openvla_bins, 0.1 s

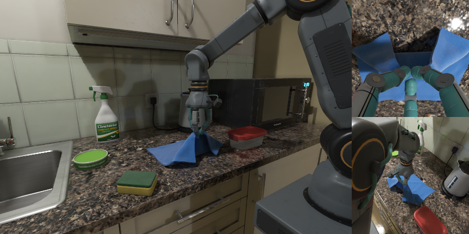R 85 53 629, 2 98 22, -100 3 -7, 3, tips 0 -8 148, 7 5 147, -10 7 145. Camera 297, -2 -97 -22

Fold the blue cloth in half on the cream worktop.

121 128 139 128 128 128 63 128 128 128 128 128 128 128 128 128
